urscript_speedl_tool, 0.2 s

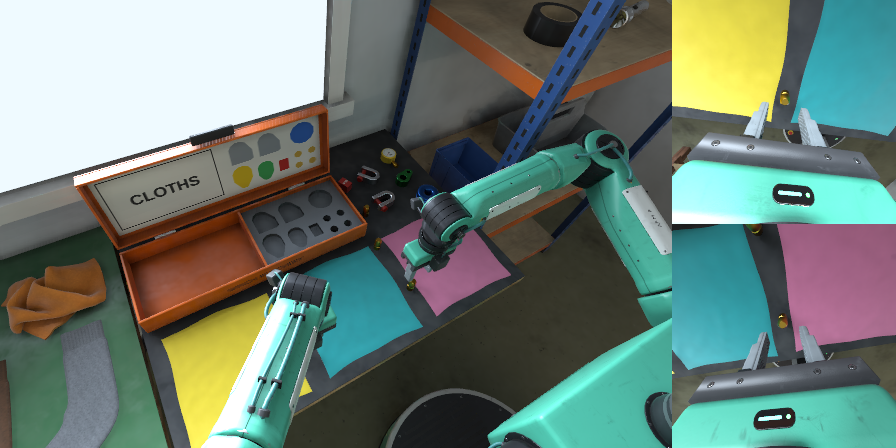R 240 755 435, 0 100 0, 88 0 47, 45. L -18 757 261, 0 100 0, 88 0 47, 45. Base. Camera 842, 5 80 60, 100 -6 0

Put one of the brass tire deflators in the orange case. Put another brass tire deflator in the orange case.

speedl(in_tool([-0.005, 0.001, -0.005, 0.00, 0.00, 0.00]), a=5) # right
rq_move(151) # right
speedl(in_tool([-0.001, 0.004, -0.004, 0.00, 0.00, 0.00]), a=5) # left
rq_move(151) # left
set_base([0.000, 0.000, 0.00])
